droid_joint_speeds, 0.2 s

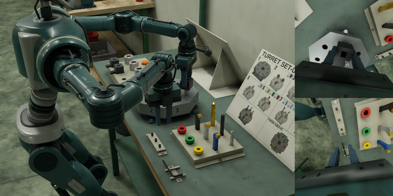R joints 86 85 -86 129 90 -91 -45, 326 -339 152, 0 0 -100, 100 -1 0, 26. L joints 89 -9 -90 48 89 -90 12, 532 -82 143, 0 0 -100, -71 -70 0, 44. Torso joints 402. Base. Camera -49 -1308 798, 28 84 -47, 94 -34 -4

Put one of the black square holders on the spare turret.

[0.00, 0.00, 0.00, 0.00, 0.00, 0.00, 0.00, 0.76, -0.16, 0.01, -0.05, 0.01, -0.10, 0.13, 0.00, 0.70, 0.000, 0.000, 0.000, 0.00]
